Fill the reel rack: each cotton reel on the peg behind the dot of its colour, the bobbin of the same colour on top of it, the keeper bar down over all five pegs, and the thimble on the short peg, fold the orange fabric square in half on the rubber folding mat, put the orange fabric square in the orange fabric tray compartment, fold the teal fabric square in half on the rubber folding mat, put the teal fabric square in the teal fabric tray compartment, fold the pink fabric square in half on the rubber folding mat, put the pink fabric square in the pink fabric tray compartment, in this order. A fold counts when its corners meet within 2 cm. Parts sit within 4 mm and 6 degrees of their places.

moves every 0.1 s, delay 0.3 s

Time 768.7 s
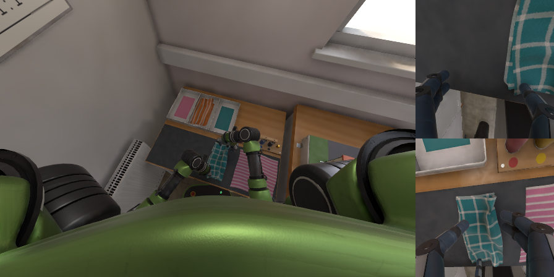C566 R528698329495600502594506466053t500465646i512534647m488534647e555652236 L486712294480598506592521467119t500569645i512433647m488432646e428651228 E497566

L498500506t500499501
L498500505
L498501505
L498501505
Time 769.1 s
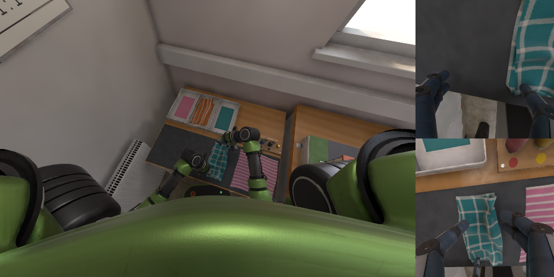C566 R528698329495600502594506466053t500465646i512534647m488534647e555652236 L486712296480598506592521467119t500569645i512433647m488432646e430651229 E497566

L498500505
L497500505t500498500
L498501503
hold
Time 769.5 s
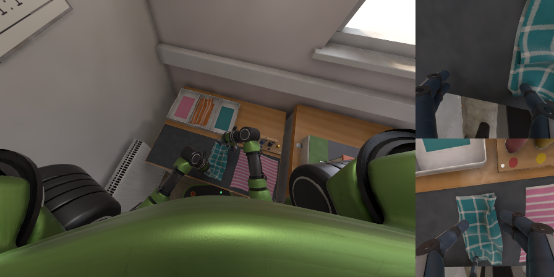C566 R528698329495600502594506466053t500465646i512534647m488534647e555653236 L485712298480598506592521467120t500569646i512433647m488432646e431651229 E497566

hold
L500491499t500498501
L500482501
L499476504t500499500
L498477508t500501499
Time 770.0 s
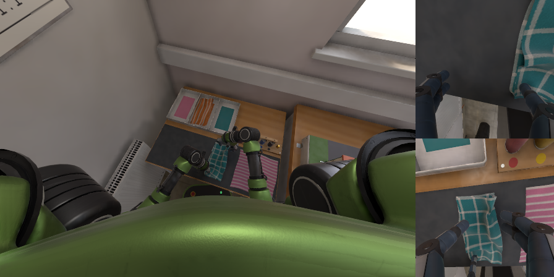C566 R528698329495600502594506466053t500465646i512534647m488534647e555652236 L485712299480598506592521467119t500569645i512433647m488432646e431652230 E497566

L498484507
Lt500501500
hold
hold
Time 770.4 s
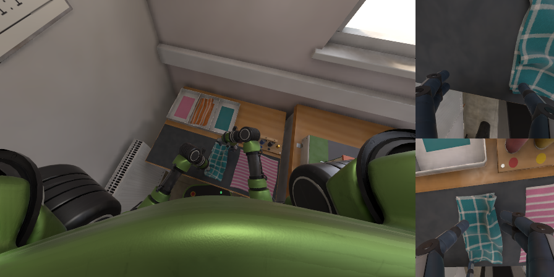C566 R528698329495600502594506466053t500465646i512534647m488534647e555652236 L484705300480598506592521467117t500567646i512433647m488432646e432652230 E497566

hold
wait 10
R500500499 L505499497500500499500t500499501m500502501
R501502498 L511499494500500498500t500494502i500503501m500505502
R502503498499500499500t500504500i500497500m500497500 L521498491499500496500t500493500i500506500m500508500
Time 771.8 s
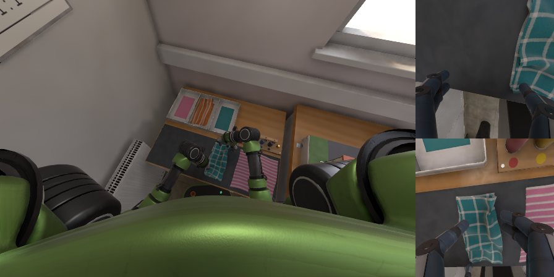C566 R528698329495600502594506466053t500465646i512534647m488534647e555652236 L484703301480598506592521467119t500568646i512433647m488432646e433652231 E497566

R503504498499500498500 L529497488498500494500t500490499i500510499m500510499
R503505498499500497500 L534497487498501492500t500492499i500509499m500509499
R503506498499500497500t500507498i500494499m500494499 L535497486497501491500t500490499i500510499m500511499
R503506498499500497500t500502500i500499500m500499500 L535497486497500490500t500489500i500512500m500512500
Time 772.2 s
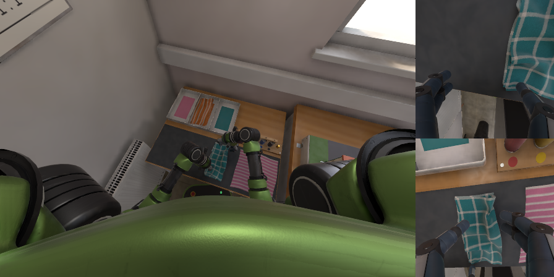C566 R528699328495600501594505466050t500466646i512533647m488533647e555652236 L489703299483598506593518467107t500562647i512437648m488439647e432652232 E497566

R503506498499500497500t500505499i500496499m500496499 L535498485497500490500t500489500i500512500m500512500
R502506498t500501501i500498501m500498501 L535502485497500491500t500488500i500512500m500513500
R501505497499500498500t500503500i500497500m500497500 L535506485497500492500t500488500i500512500m500512500
R502505497t500499501i500499501 L534510486498500494500t500488500i500512500m500512500
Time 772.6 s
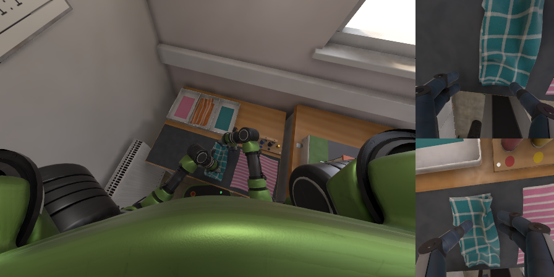C566 R529701328499600500594501466042t500471645i512529646m488529646e555653236 L502702294493600503594507466081t500549646i512451647m488453646e432652235 E497566

R502506498m500499500 L533511487499500496500t500488500i500512500m500512500
R502505499t500499500 L527510489t500495500i500510500m500505500
R501504499 L519508491t500494500i500505500m500505500
L511504495t500498500i500501500m500501500
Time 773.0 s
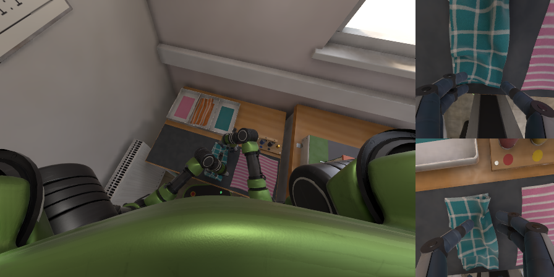C566 R530704327501600499594499466038t500472646i512527647m488527646e556652236 L516705289502600499594498466048t500533646i512467647m488469647e433653239 E497566

Lt500494498i500503499m500504499
Lt500499500i500502500m500501500
Lt500496499i500503499m500503499
L499500499t500501501i500501501m500500501
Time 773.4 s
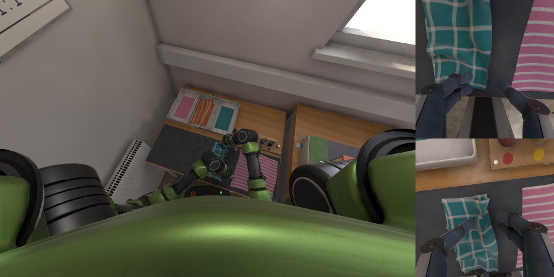C566 R531705327501600499594499466038t500472645i512527647m488527646e555652236 L521707287502600499594498466040t500529646i512471647m488472646e434653241 E497566

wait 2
R499503499500500499500 L501502499t500499500i500501500m500501500
R499507499 L502506499t500495499i500504499m500504499
R499511499500500499500 L503509500t500496500m500504500
R499514499500500499500 L502511500t500495500i500505500m500505500
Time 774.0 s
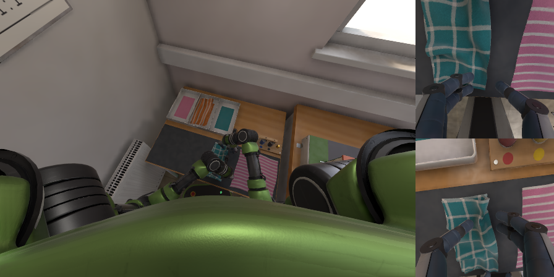C566 R531705327501600499594499466038t500472645i512527647m488527646e556652236 L521707287503600499594497466036t500527646i512474647m488474647e434653241 E497566

R499515499500500498500 L502512500t500496500i500504500m500505500
R499515499 L502512500501500501500t500495500i500504500m500505500
R499513499 L501512499t500498500i500501500m500502500
R500510499500500499500 L501509499t500494498i500505499m500505499
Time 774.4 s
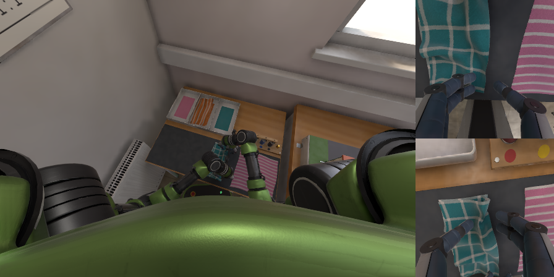C566 R530708327502600499594497466038t500472645i512527647m488527646e556652236 L522710287503600499594497466028t500523645i512477646m488477647e435654241 E497566

R500506499 L500506499t500498500i500501500m500502500
Lt500494498i500504499m500505499
Lt500500501i500501500m500501500
Lt500502501m500499501
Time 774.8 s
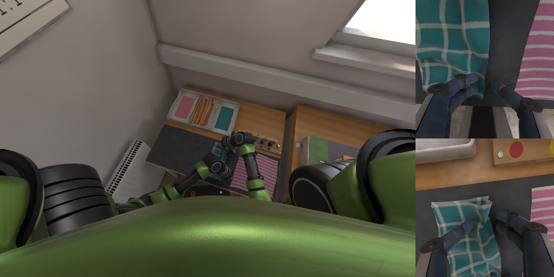C566 R530713327504600498594496466038t500472645i512527647m488527646e556653236 L522714287502600500594499466020t500518645i512481646m488482646e435654242 E497566

Li500500501m500498501
hold
R500501499
L500501500
hold
R499501500 L500502499
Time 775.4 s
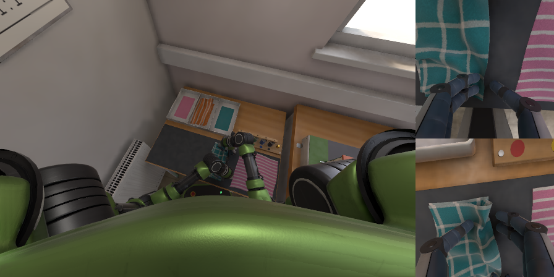C566 R530714327505600498594495466038t500472645i512527647m488527646e556653236 L522715287502600500594498466017t500517645i512483647m488484647e436654242 E497566

R500502500 Lm500499500
hold
R500502499 Li500499500
R500501499 L500501500
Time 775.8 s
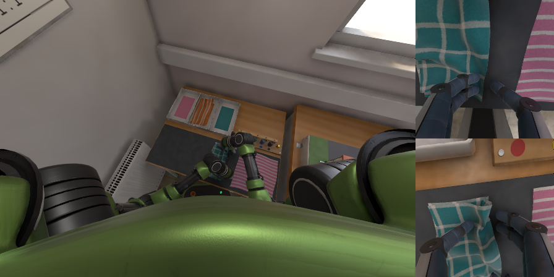C566 R530715327504600498594495466038t500473645i512527647m488527646e556653237 L522715287502600500594498466017t500517645i512483647m488484647e436654242 E497566

Rt500499501
hold
hold
Rt500498501
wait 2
Rt500496500i500502499m500502500 L499501500t500501500i500498500m500497500
R499501500t500495500 L498501500
R497501500t500492500i500504500m500504500 L496501501t500502500i500497500m500496501
R496501501 L495501501i500496501m500496501
Rt500491500i500504500m500504500 L494501501t500502500i500495501m500495501
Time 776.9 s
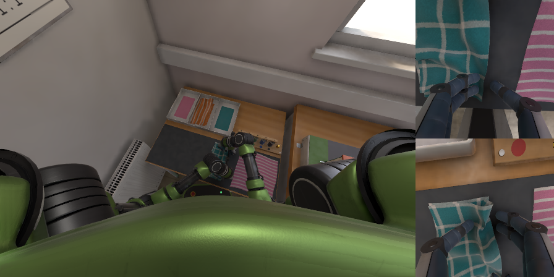C566 R530715327504600499594496466038t500473646i512527647m488527646e556653237 L522715287502600500594499466017t500518645i512483646m488483646e436654242 E497566

R497501500t500492501i500503500m500503500 L494501501m500494501
R497501500t500491501i500504500m500505500 L494501501t500502500i500495501m500494501
R496501501t500492501 L495501501i500495501m500494501
R496501501t500491500i500505500m500505500 L495501501t500502500i500494501m500494501
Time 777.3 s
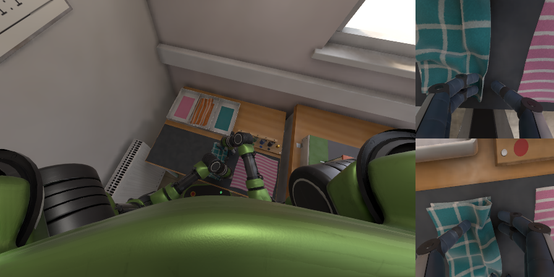C566 R529715327504600499594496466047t500467645i512531647m488531646e556653237 L521715288502600500594498466021t500520645i512481646m488482646e435654242 E497566

R496501501t500492500 L494502501m500494501
Rt500491500i500505500m500504500 L494502501t500502500i500494501m500494501
R497501501 L494501501i500494501
R496501501t500492500i500504500m500504500 L494501501t500502500i500493501m500493502
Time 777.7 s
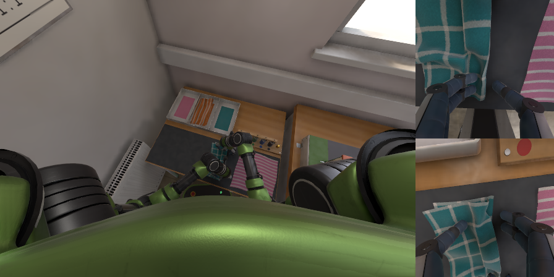C566 R528715328504600499594496466060t500459645i512536647m488536646e556653238 L519715288502600500594498466027t500522646i512479646m488478646e434653241 E497566

R496501501t500494500 L494501501
R496501501t500493499i500504500m500505500 L494502501t500502500i500495501
R497500501t500495500 L495502501m500494501
R497500501t500494500i500505500m500505500 L494502501t500502500i500496500m500493501
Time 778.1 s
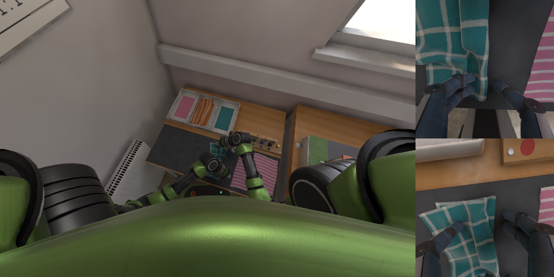C566 R527715328504600499594496466069t500454645i512540647m488539646e556653238 L518715289502600500594499466031t500524646i512475647m488476646e434653240 E497566

R497500501t500497500 L494501501
R496501501t500496500i500505500m500504500 L494501501t500502500i500496500m500493501
R496501501t500497500m500503500 L495501501
R497501500t500498500 L496501501i500499500
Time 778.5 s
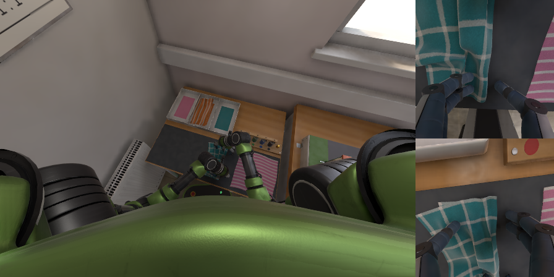C566 R526715329504600499594496466079t500448645i512544647m488544646e556653239 L516715289502600500594499466035t500526646i512473647m488474647e434653240 E497566

Rt500499500
Rt500501500 L498502500i500501500m500496501
Li500502500m500497501
Rt500501500 Li500502500
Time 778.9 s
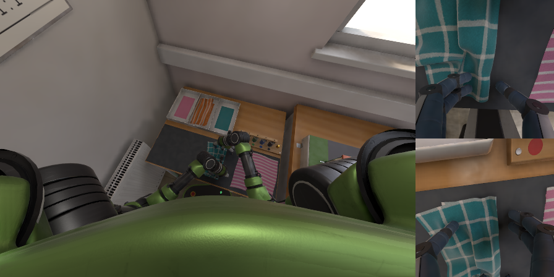C566 R525715329504600499594496466085t500447645i512548647m488548647e557653239 L515715290502600500594499466040t500528646i512470647m488471647e433653239 E497566

Rt500502500 Li500503500m500498501
hold
Rt500503501 Li500503500
R499501499
R497501500t500503501 Lm500498501
R496501501t500503500
R495502501500500499500t500503500
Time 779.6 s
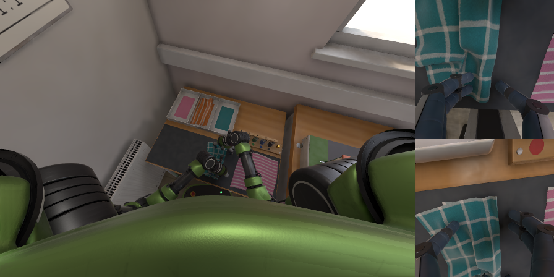C566 R525715329504600499594496466084t500448645i512548647m488548647e557653239 L515715290501600500594499466038t500528646i512473647m488473647e433653239 E497566

R495502501
R495501501 Lm500499501
R496501501t500498500
Rt500497500
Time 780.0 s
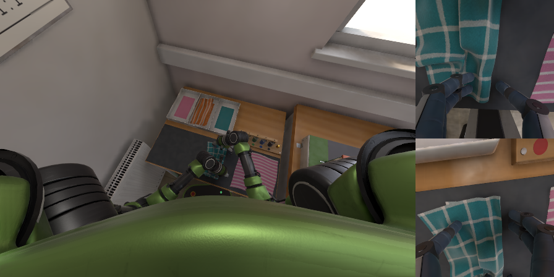C566 R524715330504600499594496466079t500453646i512548647m488548647e557653240 L515715290501600500594499466037t500528646i512474647m488473647e433653239 E497566

Rt500496500
Rt500495500 Li500499500
hold
Rt500495500 Lm500499500
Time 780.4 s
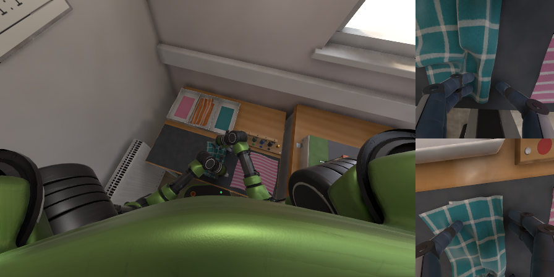C566 R522715330504600499594496466079t500453645i512548647m488548647e557653241 L515715290501600500594499466037t500528646i512474647m488473647e433653239 E497566

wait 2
R499498500 Lm500500501
R499495499t500503500i500496500m500496500
R500493499t500505500i500495500m500495500
R502491499500500500500t500509500i500491500m500491500 Lm500500501
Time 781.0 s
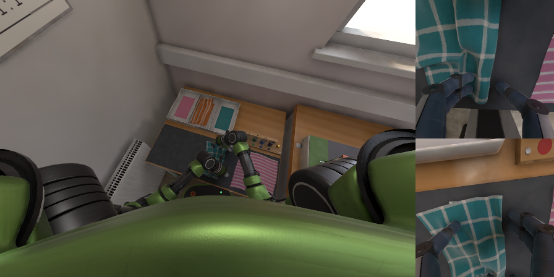C566 R522715330504600499594496466082t500450645i512548647m488548647e557653241 L515715290501600500594499466037t500528646i512474646m488473646e433653239 E497566

R503493499500500501500t500512500i500488500m500488500
R504495499500500502500t500512500i500488500m500488500 L500501499
R505500499500500502500t500512500i500489500m500490500
R505503499t500503500i500497500m500497500
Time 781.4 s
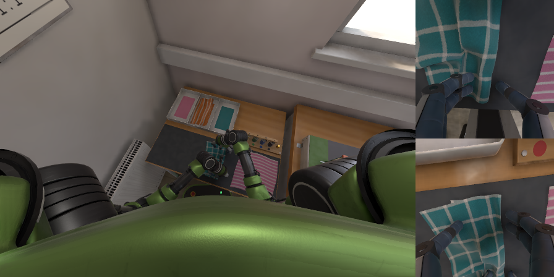C566 R523712330504600499594495466069t500456646i512542647m488541647e557653241 L515715290501600500594499466037t500528646i512474646m488473647e433653239 E497566

R503506498t500502500i500497500m500497500
R501508498t500503500i500497500m500498500 Lm500501500
R500508499t500509498i500493499m500494499
R500506500t500502500i500498500m500498500
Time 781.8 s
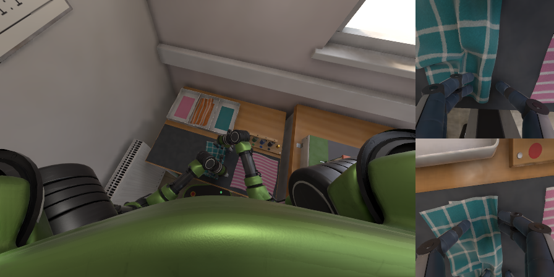C566 R524713330502600499594497466048t500466646i512531647m488531647e557653240 L515715290501600500594499466037t500528646i512474646m488473647e433653239 E497566

R500503500i500501500
Rt500498501
R500501499t500498501m500501500
hold
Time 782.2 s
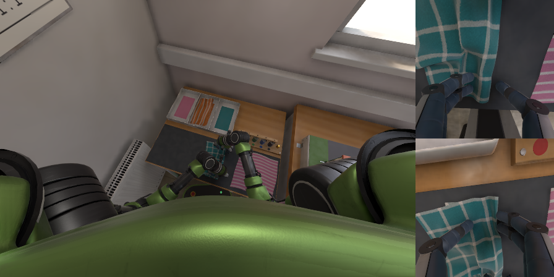C566 R524715330502600499594497466040t500471645i512528647m488528646e557653240 L515715290501600500594499466037t500528646i512474646m488473647e433653239 E497566

hold
R500501499t500497500
hold
hold
Rt500497501
Lm500501500
Rt500497501
hold
R500502499t500497501
hold
R500501499
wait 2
R500501499500500501500
R500500499501500504500
R500500499502500506500
R501500499502500506500t500498500
